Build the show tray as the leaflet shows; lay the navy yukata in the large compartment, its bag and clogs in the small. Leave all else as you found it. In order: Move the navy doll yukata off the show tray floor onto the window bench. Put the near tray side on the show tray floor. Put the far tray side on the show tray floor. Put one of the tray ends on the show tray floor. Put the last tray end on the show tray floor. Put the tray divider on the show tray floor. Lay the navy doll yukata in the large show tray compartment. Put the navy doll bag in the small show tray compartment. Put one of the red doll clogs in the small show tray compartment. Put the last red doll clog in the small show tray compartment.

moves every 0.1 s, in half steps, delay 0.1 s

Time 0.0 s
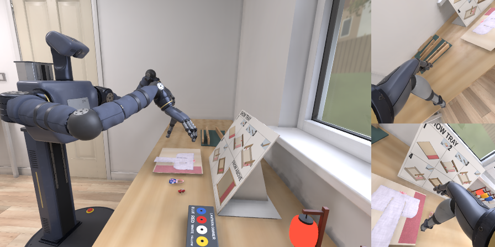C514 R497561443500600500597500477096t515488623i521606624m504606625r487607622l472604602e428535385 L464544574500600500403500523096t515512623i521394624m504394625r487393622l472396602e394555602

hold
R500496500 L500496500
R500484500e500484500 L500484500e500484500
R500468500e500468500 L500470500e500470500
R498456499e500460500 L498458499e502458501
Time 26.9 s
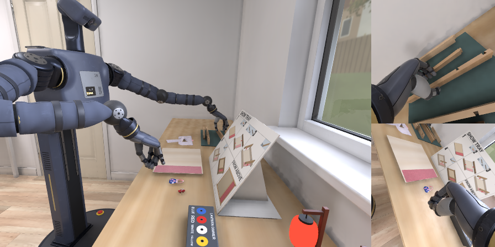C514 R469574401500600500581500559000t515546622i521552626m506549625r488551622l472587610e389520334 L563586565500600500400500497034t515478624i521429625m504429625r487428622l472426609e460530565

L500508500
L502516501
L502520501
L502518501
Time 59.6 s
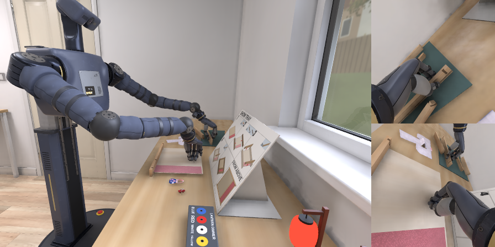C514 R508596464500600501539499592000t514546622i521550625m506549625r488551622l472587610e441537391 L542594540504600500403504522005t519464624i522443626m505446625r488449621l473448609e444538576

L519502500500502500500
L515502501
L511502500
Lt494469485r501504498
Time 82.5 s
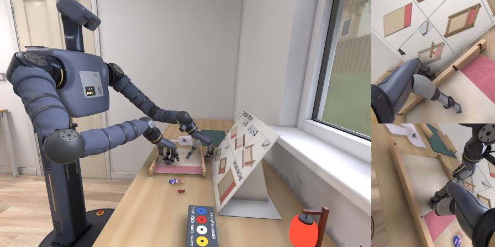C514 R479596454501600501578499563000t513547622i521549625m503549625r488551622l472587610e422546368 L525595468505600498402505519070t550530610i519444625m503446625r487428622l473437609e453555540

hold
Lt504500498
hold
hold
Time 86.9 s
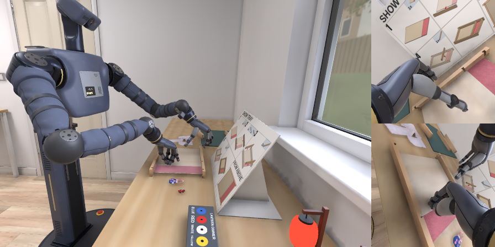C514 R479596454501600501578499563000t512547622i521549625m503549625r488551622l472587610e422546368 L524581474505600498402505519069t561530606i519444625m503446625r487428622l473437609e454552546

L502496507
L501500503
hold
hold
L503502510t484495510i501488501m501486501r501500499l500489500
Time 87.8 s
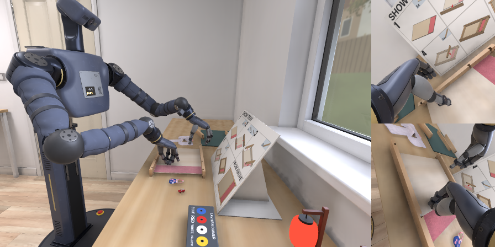C514 R479596454501600501578499563000t512548622i521549625m503549625r488551622l472587610e422546368 L523579480506600498402507517062t522507624i521431625m504430625r488428621l473427609e453551551

L501498568499494496500t499486500
L501498573499494496500t500486500
L501496573499494496500t500486500
L499498572499494496500t500495500i500502500m500501500
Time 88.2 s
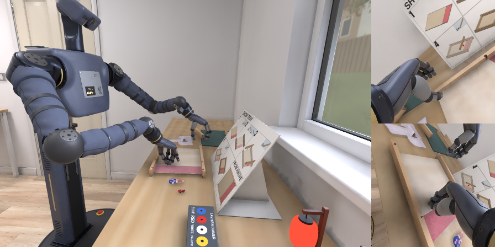C514 R479596454501600501578499563000t512548622i521549625m503549625r488551622l472587610e422546368 L523578494510599498401511513046t515489624i521429625m504429625r488428621l473426609e447548563

L499498572500494494500t501486498i500508498m500504499
L499500572500492494500t500495500i500499500m499500500
L497500573500492494500t500489498i500503499m500502499
L498500571499494496500t499501501i500495501m500498501e466464552
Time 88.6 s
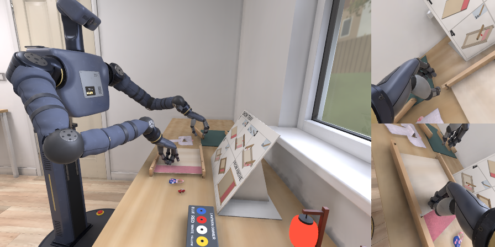C514 R479596454501600501578499563000t512548622i521549625m503549625r488551622l472587610e422546368 L523577508514599498401514509031t516478624i521434624m504431625r488428621l473426609e440544575

L499500572499494496500
L499500572500494494500i500497501
L498500570500494494500
L498500570499492496500t500501500
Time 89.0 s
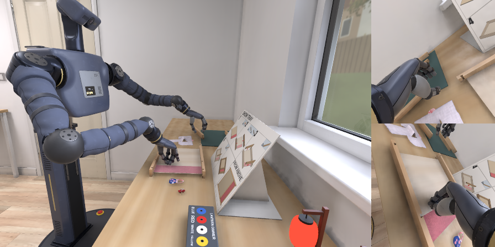C514 R479596454501600501578499563000t512548622i521549625m503549624r488551622l472587610e422546368 L522577526519598499402520503033t515477624i521429625m504429626r488428621l473426609e432536586

L500500570499492496500
L500500570500494494500
L501502573499494496500
L502506575501496498500
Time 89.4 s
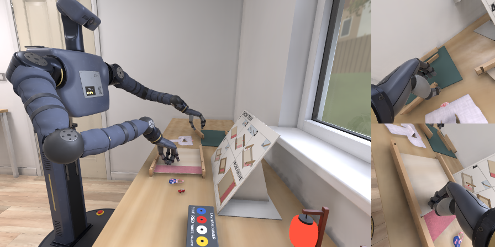C514 R479596454501600501578499563000t512548622i521549625m503549625r488551622l472587610e422546368 L522576540523597500403523499034t515477624i521429626m504429626r488428621l473426609e425526593

L502508575501498498500
L505506574
L505506574
L505510574
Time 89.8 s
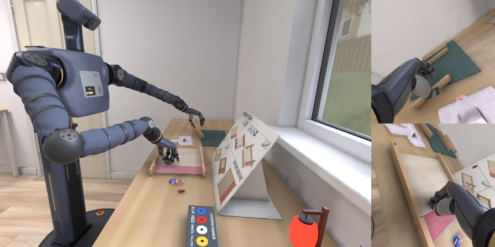C514 R479596454501600501578499563000t512548622i521549625m503549625r488551622l472587610e422546368 L522577558526597500403526496034t515478624i521429626m504429626r488428621l473426609e421514599

L504514572
L505522557
L508528537
L508530518
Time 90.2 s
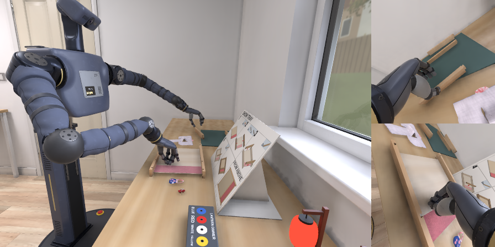C514 R479596454501600501578499563000t512548622i521549625m503549625r488551622l472587610e422546368 L523580573526597500403526496034t515478624i521429626m504429626r488428621l473426609e420506600

L509524505
L507514498
hold
hold
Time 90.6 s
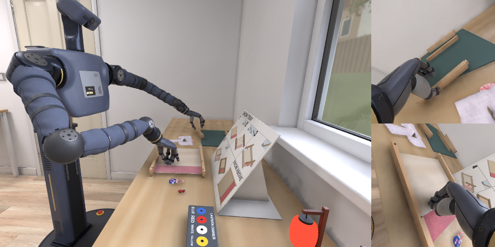C514 R479596454501600501578499563000t512548622i521549625m503549624r488551622l472587610e422546368 L524585576525597500403525496034t515478624i521429626m504429626r488428621l473426609e420511600

hold
hold
L503510499501500503500
L504518499501500504500
L506522500499500504500
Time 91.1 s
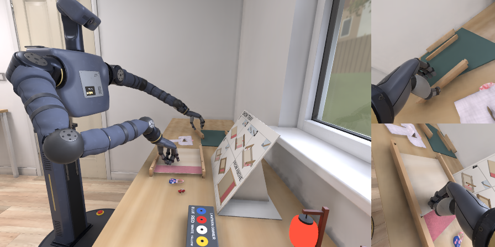C514 R479596454501600501578499563000t512548622i521549625m503549625r488551622l472587610e422546368 L524586575525597501403525496034t515478624i521429626m504429626r488428621l473426609e420512599

L508522501499500504500
L509522499501500504500
L509522499501500504500
L507524498500500506500
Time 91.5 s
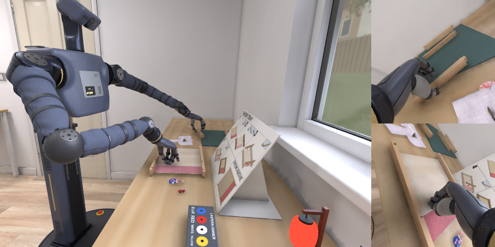C514 R479596454501600501578499563000t512548622i521549625m503549625r488551622l472587610e422546368 L526591575521598500402521496034t515478624i521429626m504429626r488428621l473426609e421517598

L508520501
L506512500499500502500
hold
L500502500
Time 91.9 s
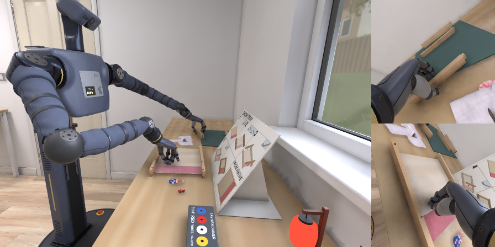C514 R479596454501600501578499563000t512548622i521549625m503549625r488551622l472587610e422546368 L527594575519598500402519496034t515478624i521429626m504429626r488428621l473426609e423521596

hold
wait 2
Lt500495500i500506500m500506500r500504500l500505500
hold
Lt500495500i500506500m500506500r500504500l500505500
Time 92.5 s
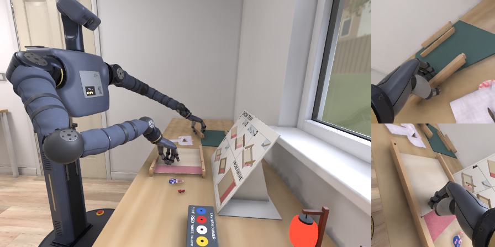C514 R479596454501600501578499563000t512548622i521549625m503549625r488551622l472587610e422546368 L526594575519598500402519496032t515477624i521430626m504430626r488429621l473427609e423521596

Lt500496500i500506500m500506500r500504500l500505500
Lt500496500i500506500m500506500r500504500l500505500
Lt500496500i500506500m500506500r500504500l500505500
Lt500496500i500506500m500506500r500504500l500505500
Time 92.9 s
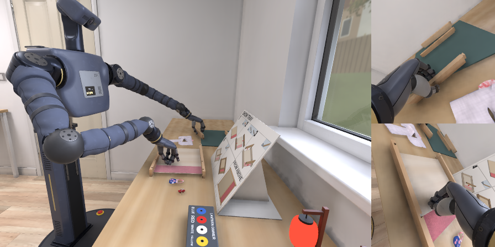C514 R479596454501600501578499563000t512548622i521549625m503549625r488551622l472587610e422546368 L526594575519598500402519496017t515471624i521439626m504439626r488434621l473434609e423521596

Lt500496500i500506500m500506500r500504500l500504500
Lt500501500i500502499m500506499r500504500l500505500
Lt500498499i500503499m500501499r500507500l500507500
Lt501484495i499509497m500503498r500511500l500509500
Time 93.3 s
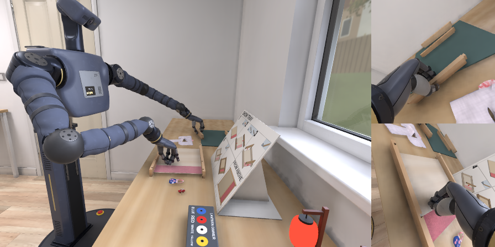C514 R479596454501600501578499563000t512548622i521549625m503549625r488551622l472587610e422546368 L526594575519598500402519496010t515469625i521443626m504445626r488439621l472440609e423521596

Lt503470488i499515494m500505497
Lt505464483i498520491m501509495
Lm501510495r501505498
Li496521490r501506497l501502499
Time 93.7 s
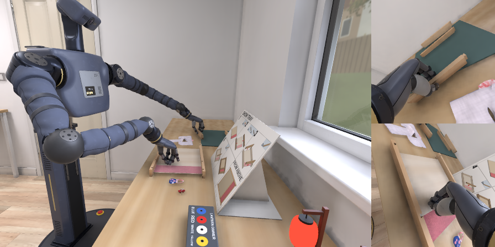C514 R479596454501600501578499563000t512548622i521549625m503549625r488551622l472587610e422546368 L526594575519598500402519496006t516466624i523444626m504446625r487447622l472448609e423521596

Lt502465483
hold
Lt501465483
hold
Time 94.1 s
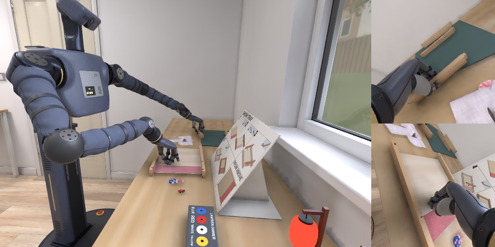C514 R479596454501600501578499563000t512548622i521549625m503549625r488551622l472587610e422546368 L526594575519598500402519496006t517466624i523444626m504446625r487449622l473450608e423521596

hold
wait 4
L502494501500502500500
L502484501500504500500
L503472499502506501500
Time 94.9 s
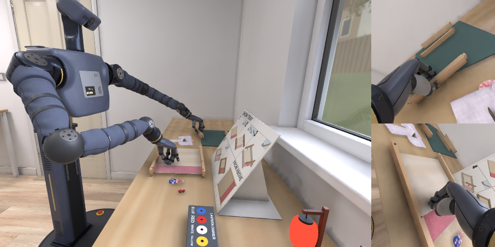C514 R479596454501600501578499563000t512548622i521549625m503549624r488551622l472587610e422546368 L526593576519598499402519497006t517466624i523444626m504446625r487449622l473450608e423520597

L503464497501510503500
L500460494499514502500t500466483i496522489m501508496
L495464490500518500500
L492476482502520501500
